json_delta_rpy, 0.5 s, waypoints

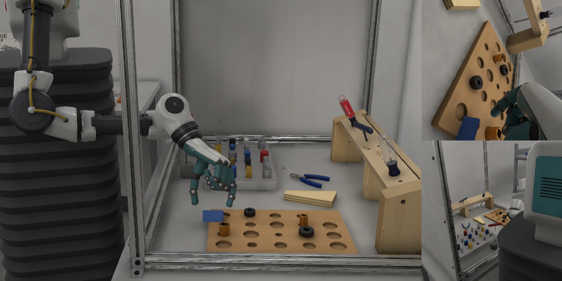R 338 -463 843, -16 -43 -89, 91 -41 3, 41, tips 15 8 124, 15 85 126, 6 44 74, -10 40 66, -21 39 60. Base. Camera 123 -1431 1315, 20 93 -32, 98 -22 -1

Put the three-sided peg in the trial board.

{"arm": {"position": {"x": -6.6, "y": 0.8, "z": 1.6}, "rotation": {"roll": 7.9, "pitch": -8.1, "yaw": -30.8}, "thumb": {"thumb_x": -0.1, "thumb_y": -0.1, "thumb_z": 0.0}, "index": {"index_x": 0.0, "index_y": 0.2, "index_z": 0.0}, "middle": {"middle_x": 0.0, "middle_y": -0.3, "middle_z": -0.2}, "little": {"little_x": 0.2, "little_y": -0.1, "little_z": 0.0}}, "base": {"forward": 0.0, "left": 0.1, "turn_left": 0.0}}
